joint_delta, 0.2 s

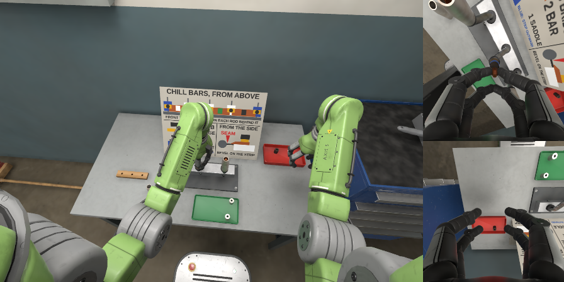R joints 13 -24 92 43 124 142 21, 474 -288 1023, 0 0 -100, -1 100 0, 40, tips 18 -28 147, 18 28 147, -18 28 146, -18 -28 146. L joints -17 -16 67 62 119 148 -74, 467 79 980, 0 0 -100, 85 -52 0, 6, tips 18 13 145, 18 -10 144, -18 -4 145, -18 5 145. Torso joints 801. Base. Head 5 55. Camera 108 5 1636, 57 5 -82, 9 -100 0

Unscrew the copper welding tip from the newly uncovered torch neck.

R500497502502500500500500t500500500i500500500m500500500r500500500 L498509481516485518587494t500468480i500539471m500542465r500458465 B500500500 E500500
